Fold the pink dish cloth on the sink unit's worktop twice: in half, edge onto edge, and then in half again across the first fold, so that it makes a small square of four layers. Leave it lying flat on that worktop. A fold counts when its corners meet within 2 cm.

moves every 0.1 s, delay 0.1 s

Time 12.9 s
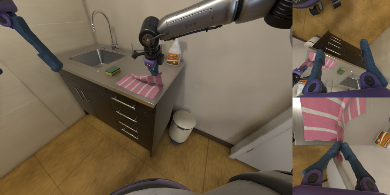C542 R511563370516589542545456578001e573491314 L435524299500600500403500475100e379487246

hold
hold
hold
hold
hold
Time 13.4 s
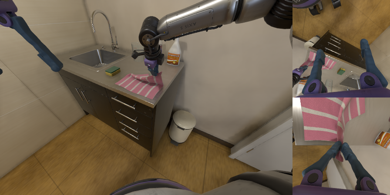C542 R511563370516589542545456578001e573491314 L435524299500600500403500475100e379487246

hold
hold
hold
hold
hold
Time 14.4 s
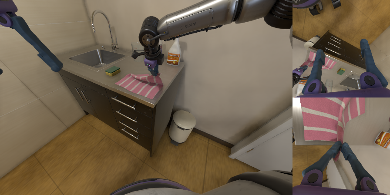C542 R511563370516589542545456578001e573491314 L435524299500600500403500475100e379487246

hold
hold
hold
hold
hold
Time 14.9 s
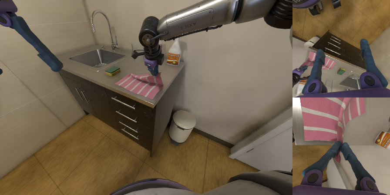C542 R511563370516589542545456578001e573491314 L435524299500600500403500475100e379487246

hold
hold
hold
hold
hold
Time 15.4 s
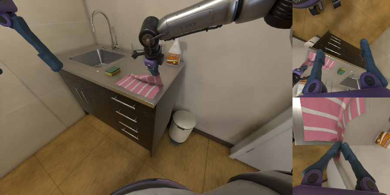C542 R511562370516589542545456578001e573491314 L435524299500600500403500475100e379487246

hold
hold
hold
hold
hold
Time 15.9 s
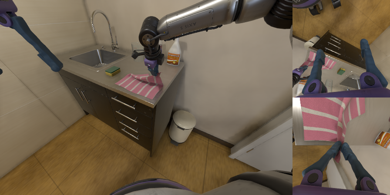C542 R511563370516589542545456578001e573491314 L435524299500600500403500475100e379487246

hold
hold
hold
hold
hold
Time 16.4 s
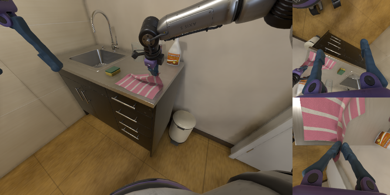C542 R511562370516589542545456578001e573491314 L435524299500600500403500475100e379487246

hold
hold
R496507491502501498500
R491515482504503495500
R489522479507504493500e476503504
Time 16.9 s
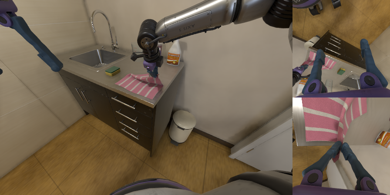C542 R510566366520588544545452575001e569490314 L435524299500600500403500475100e379487246

R489528479508504491500e471509508
R491531484507504492500
R493529489505503494500
R496524493
R499517497501500499529
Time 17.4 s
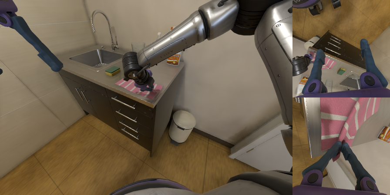C542 R505581358533579552542439567001e555496318 L435524299500600500403500475100e379487246

R501506501
R502496504498500501540
R503492504490500507534
R504495502480500513500
R505502501476500515500
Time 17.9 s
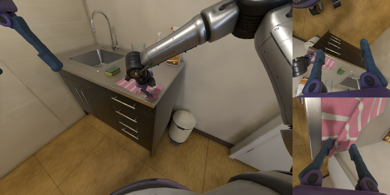C542 R507581359525589539547454575048e564498320 L435524299500600500403500475100e379487246

R504508500475500515500
R503511499476500515500
R502511497478500515500
R499507491486500509500
R494503485495500503500
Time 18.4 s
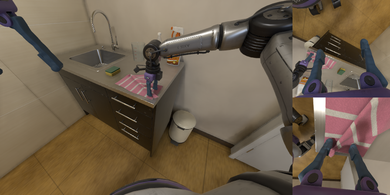C542 R508585357500600500553500585048e578510324 L435524299500600500403500475100e378487245

R490501480
R490500479500500500495
R491500481e494492498
R490500483500500500480
R491500487
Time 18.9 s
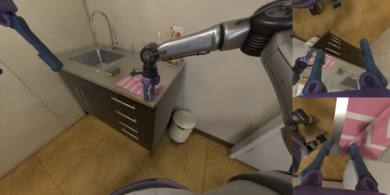C542 R502586347500600500553500585031e576508323 L435524299500600500403500475100e379487246

R494497491
R497489494
R498481497
R498476506501503500500
R500476518502507501500
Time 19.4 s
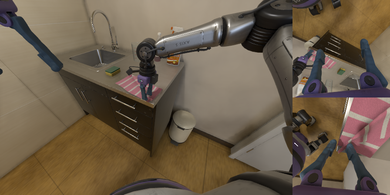C542 R500578345500600501555500584028e575504322 L435524299500600500403500475100e379487246

R500478530503513502500
R501480539504518503500
R500485545505521503500
R500490547506523503503
R501495547507525503500e485500502
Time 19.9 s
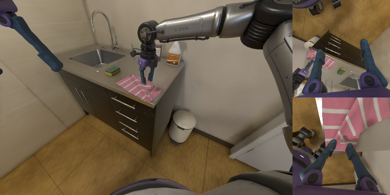C542 R500568366496600509580497560028e572503322 L435524299500600500403500475100e379487246

R501498548507526504500e483502503
R500501548507525504500
R501505548507524503500
R500509545506521503500
R500512542505517502500
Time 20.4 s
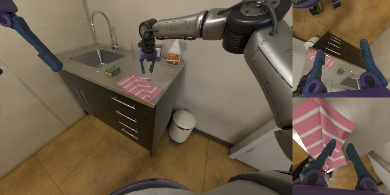C542 R501570392497598522598499518031e560509325 L435525299500600500403500475100e379487246

R500515533504511501500
R500514523503506501500
R501509512502503501500
R500503504
hold
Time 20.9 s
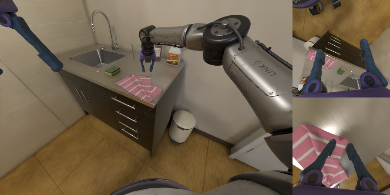C542 R501575403498597525600500506031e552516327 L435525299500600500403500475100e379487246

hold
R504509496498505500500
R507517492495510500500
R507522491494510500500
R505523494495509500500
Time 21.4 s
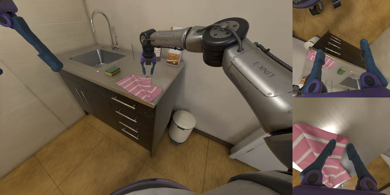C542 R503581400501598520600501495031e553518327 L435525299500600500403500475100e379487246

R503519497
R501513498499501500493
R499507499
R497504500500500499485
R495504500
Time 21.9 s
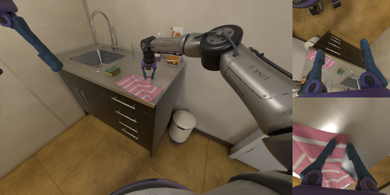C542 R503587400501598518600500490017e552521328 L435525299500600500403500475100e379487246

R496504500499500500492
R496504500
R497503501500500499495
R495503501
R496503500
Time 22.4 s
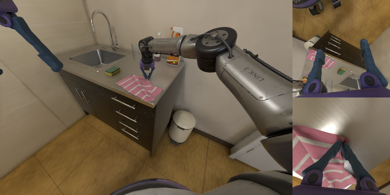C542 R501587400502598517599500490002e549522328 L435525299500600500403500475100e379487246

R497502500
R499500500
R498496498500499500500
R497490496501498499500
R494483494502494496500
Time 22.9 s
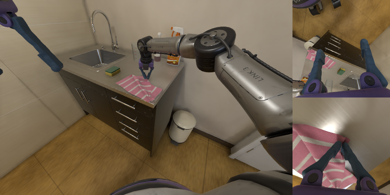C542 R500585399502598518600499491002e549521327 L435525299500600500403500475100e379487246

R490479491502490493500
R485478488503486490500
R482480487505483489500
R480484487505483488500
R478487487505483488500
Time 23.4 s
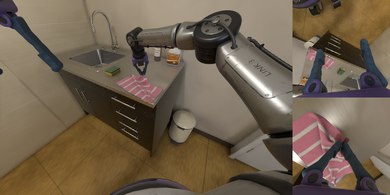C542 R491574393514595527597481517002e543513324 L435524299500600500403500475100e379487246

R475490488505482488500
R474493488504483488500
R475498488504486490500
R477501491503490493500
R486501495501495497500
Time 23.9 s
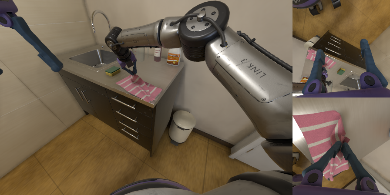C542 R478571386523589540582461540001e531511319 L435525299500600500403500475100e379487246

hold
hold
hold
hold
hold
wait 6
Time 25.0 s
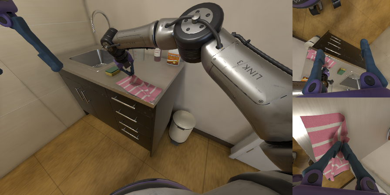C542 R477571386523589540582460541001e530511319 L435525299500600500403500475100e379487246

hold
hold
hold
hold
hold
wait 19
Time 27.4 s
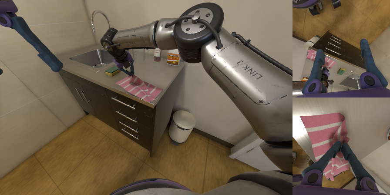C542 R477571386523589540582460541001e530511319 L435525299500600500403500475100e379487246

hold
hold
hold
hold
hold
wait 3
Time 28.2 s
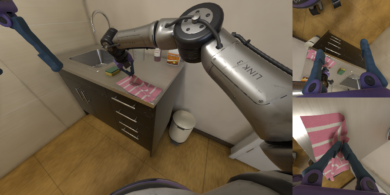C542 R477571386523589540582460541002e530511319 L435525299500600500403500475100e379487246

hold
hold
hold
hold
hold
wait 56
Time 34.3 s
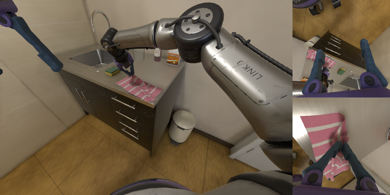C542 R477571386523589540582460541002e530511319 L435525299500600500403500475100e379487246

R491503498502494496500e493506499
R482507495504488492500e487511498
R479511494505485489500e484513497
R481512496505483488500
R482515497505483489500
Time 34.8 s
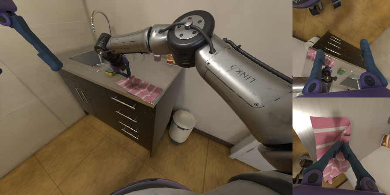C542 R470575384526583549567448553002e524516318 L435524299500600500403500475100e379487246

R484517499504486491500e489516499
R488517500502492494500e493521501
R493513501501497498528e496518502
R499504503
R503495504499500501540
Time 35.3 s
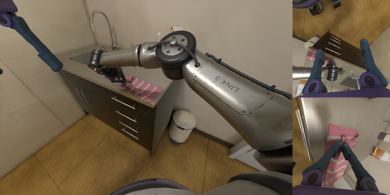C542 R463582384526578557551439560002e520524318 L435524299500600500403500475100e379487246

R503492504491500508540
R502495504482500515540
R501502503478500518540
R499508502478500519532
R499510501478500519500
